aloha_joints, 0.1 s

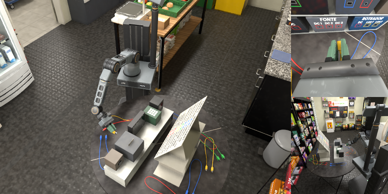R joints 15 64 77 82 58 29, 667 5 121, 45 75 -48, 89 -37 26, 12. Torso joints 520. Base. Camera 1644 433 1535, -69 -13 -72, -20 98 1
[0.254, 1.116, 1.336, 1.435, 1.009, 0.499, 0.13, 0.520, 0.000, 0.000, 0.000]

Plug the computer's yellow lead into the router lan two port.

[0.209, 1.117, 1.337, 1.451, 1.005, 0.490, 0.00, 0.520, -0.003, 0.000, -0.039]
